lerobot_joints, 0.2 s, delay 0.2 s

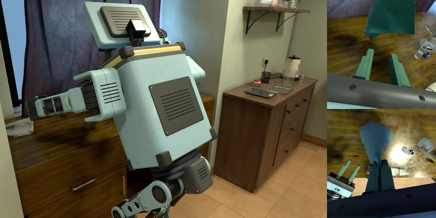R joints 150 23 -103 72 113 -101 31, 578 -167 1099, 2 -7 -100, 28 -96 7, 2. L joints 100 22 -92 126 3 -70 78, 483 -69 914, 75 -55 -36, -59 -81 0, 30. Torso joints 364. Base. Camera -731 745 1399, 63 -69 -36, -73 -69 4
{"right_j1.pos": 150.2, "right_j2.pos": 23.2, "right_j3.pos": -102.8, "right_j4.pos": 71.6, "right_j5.pos": 112.6, "right_j6.pos": -100.6, "right_j7.pos": 30.7, "right_grip.pos": 2, "left_j1.pos": 99.7, "left_j2.pos": 22.4, "left_j3.pos": -92.0, "left_j4.pos": 126.0, "left_j5.pos": 2.8, "left_j6.pos": -69.9, "left_j7.pos": 78.4, "left_grip.pos": 27, "t1.pos": 364.3, "forward.pos": 0.0, "left.pos": 0.0, "turn_left.pos": 0.0}

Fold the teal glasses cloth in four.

{"right_j1.pos": 150.2, "right_j2.pos": 23.2, "right_j3.pos": -103.4, "right_j4.pos": 70.7, "right_j5.pos": 114.0, "right_j6.pos": -100.8, "right_j7.pos": 46.2, "right_grip.pos": 0, "left_j1.pos": 98.9, "left_j2.pos": 20.4, "left_j3.pos": -91.9, "left_j4.pos": 125.8, "left_j5.pos": 2.3, "left_j6.pos": -74.0, "left_j7.pos": 78.9, "left_grip.pos": 27, "t1.pos": 364.4, "forward.pos": 0.0, "left.pos": 0.1, "turn_left.pos": 0.0}
